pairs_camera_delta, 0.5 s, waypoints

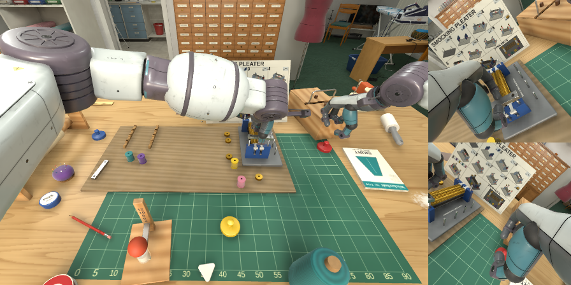R 419 -44 686, 0 75 66, -18 -65 74, 18, tips 24 31 134, 25 85 135, 8 54 92. L 165 -16 717, 0 75 66, -2 66 -75, 2, tips 25 -41 133, 29 -72 135, 9 -55 78. Base. Head 0 41. Camera 584, 0 -75 -66

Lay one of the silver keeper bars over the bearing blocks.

R: position x=+0 y=+0 z=+0 rotation rx=+0.0 ry=+0.4 rz=+0.4 grip=+1 thumb thumb_x=+0 thumb_y=-1 thumb_z=+1 index index_x=+0 index_y=+0 index_z=-1 middle middle_x=+0 middle_y=+1 middle_z=-1 | L: position x=-1 y=+5 z=+3 rotation rx=+0.0 ry=-2.4 rz=-2.2 grip=-2 thumb thumb_x=+3 thumb_y=-12 thumb_z=-5 index index_x=+1 index_y=+13 index_z=-7 middle middle_x=+0 middle_y=+0 middle_z=+0 | base forward=+0 left=+0 turn_left=+0.0 | head pan=+0.0 tilt=+0.1
